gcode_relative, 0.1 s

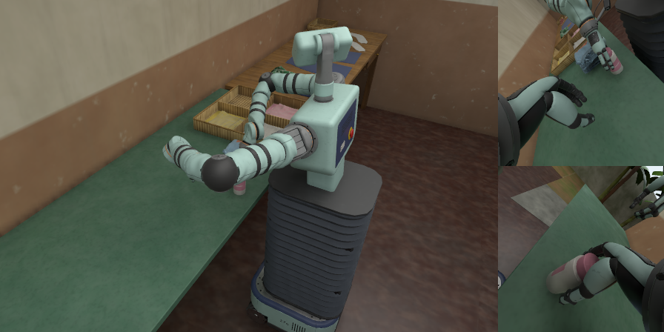R 309 97 78, 0 0 -100, 25 97 0, 76, tips 13 -3 104, 17 85 105, 3 86 105. L 382 303 198, 0 0 -100, -30 95 0, 25, tips 13 -21 104, 17 -58 105, 4 -58 105. Base. Camera -263 1121 1016, 37 -71 -60, -88 -47 2

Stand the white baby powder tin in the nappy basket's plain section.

T1 G91 G1 X-0.3 Y0.3 Z0.5 A0.0 B0.0 C0.0 S68.2
T1 M100 (thumb) 0.1 1.9 0.1
T1 M100 (index) -0.1 -1.9 0.1
T1 M100 (middle) 0.0 -1.9 0.0
T2 G91 G1 X0.0 Y0.0 Z0.0 A0.0 B0.0 C0.0 S24.7
